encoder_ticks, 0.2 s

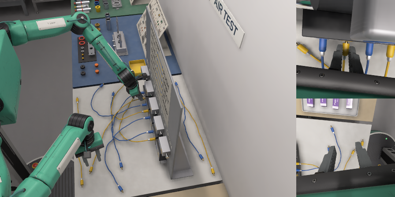R joints 102 71 -105 131 -97 91 -44, 432 -349 334, 5 -16 -99, -97 -25 -1, 40. L joints 80 25 -119 75 63 -42 66, 719 169 72, 40 -3 -92, -8 -100 0, 13. Torso joints 831. Base. Camera 540 -935 1355, 13 64 -76, 98 -19 0
3205,2856,852,3543,942,3086,1543,40,2956,2336,689,2900,2761,1575,2798,13,831,0,0,2048

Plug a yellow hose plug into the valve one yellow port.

3204,2855,851,3542,942,3085,1542,40,2956,2333,691,2891,2753,1579,2801,0,831,0,0,2048
